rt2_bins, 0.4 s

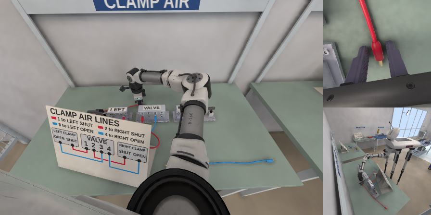R 745 313 12, 0 0 -100, 88 48 0, 28. Base. Head 16 49. Camera 245 21 626, 63 18 -76, 27 -96 0

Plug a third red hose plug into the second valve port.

0 128 128 128 128 128 128 254 128 128 128 128 128
